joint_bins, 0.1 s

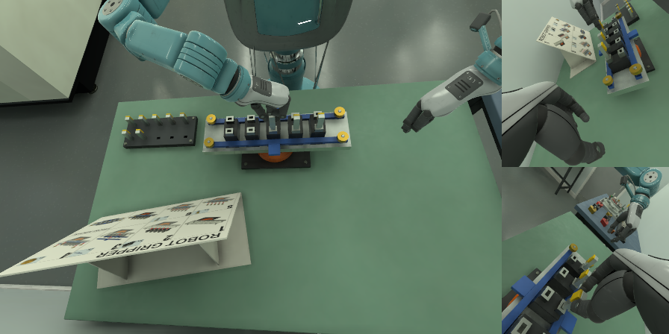R joints 94 27 -73 82 105 -73 -38, 537 -49 187, 1 0 -100, 0 100 0, 2, tips 15 34 124, 16 58 126, 6 44 63. L joints 101 58 -87 89 109 -62 -33, 560 264 172, 0 0 -100, -50 86 0, 24, tips 16 -20 124, 15 -74 125, 6 -44 74. Torso joints 247. Base. Camera 850 -27 678, -36 -13 -92, -2 99 -13

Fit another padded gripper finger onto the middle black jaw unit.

127 128 128 128 127 129 128 0 128 128 128 128 128 128 128 128 128 128 128 128 128 128 128 128 64 128 128 128 128 128 128 128 128 128 128 128 128 128
